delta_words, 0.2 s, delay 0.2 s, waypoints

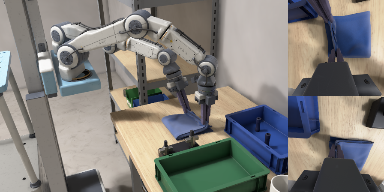R 208 652 1034, 0 100 6, -94 2 -34, 5. L 146 652 1133, 30 91 -28, -90 17 -40, 5. Camera 699, -3 45 89, 100 6 0

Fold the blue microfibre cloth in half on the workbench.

R up 3 tipaway 0 open 34 L up 3 tipaway 0 open 35
